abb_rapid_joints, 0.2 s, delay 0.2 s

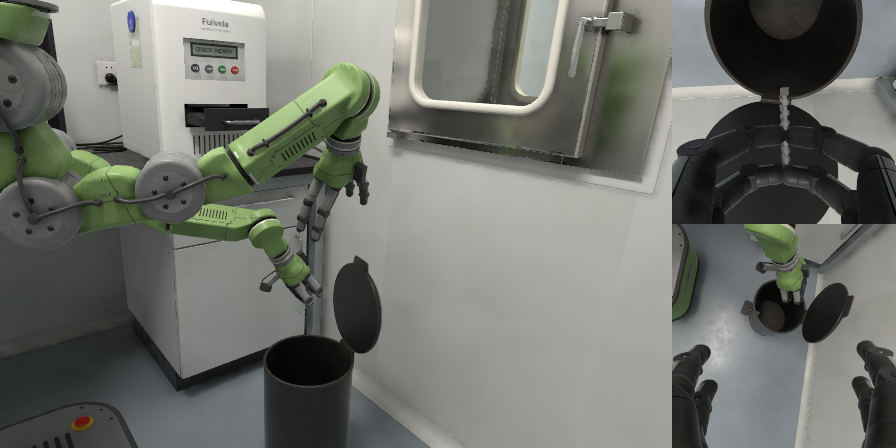R joints 24 8 79 37 135 164 84, 563 -292 830, 22 37 -90, 94 17 30, 126, tips 18 -74 147, 18 74 147, -18 74 147, -18 -74 147. L joints -30 28 22 31 147 61 105, 672 -82 526, 54 -5 -84, 10 100 0, 0, tips 19 8 130, 18 -6 131, -18 -6 131, -18 5 130. Torso joints 465. Camera 23 -946 1071, 61 73 -30, 77 -63 4
T_ROB_R: MoveAbsJ [23.7,8.2,79.2,37.5,135.1,163.9,84.3], vmax, fine, tool0;
T_ROB_R: g_MoveTo 126.1;
T_ROB_R: Set_thumb [18.4,-73.8,146.7];
T_ROB_R: Set_index [18.4,73.6,146.7];
T_ROB_R: Set_middle [-18.4,73.6,146.7];
T_ROB_R: Set_ring [-18.4,-73.6,146.7];
T_ROB_L: MoveAbsJ [-30.2,28.1,21.6,31.5,147.2,60.8,105.2], vmax, fine, tool0;
T_ROB_L: g_MoveTo 0.0;
T_ROB_L: Set_thumb [18.5,7.6,130.4];
T_ROB_L: Set_index [18.4,-6.5,130.6];
T_ROB_L: Set_middle [-18.4,-6.0,130.7];
T_ROB_L: Set_ring [-18.4,5.4,129.7];
Set_torso [465.5];

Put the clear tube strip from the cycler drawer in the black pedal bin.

T_ROB_R: MoveAbsJ [23.7,8.3,79.8,36.8,135.1,163.8,84.4], vmax, fine, tool0;
T_ROB_L: MoveAbsJ [-30.2,27.9,21.7,32.0,147.2,61.2,104.9], vmax, fine, tool0;
T_ROB_L: Set_thumb [18.4,4.6,128.1];
T_ROB_L: Set_index [18.4,-2.1,127.4];
T_ROB_L: Set_middle [-18.4,0.2,127.8];
T_ROB_L: Set_ring [-18.4,0.8,127.3];
Set_torso [451.1];
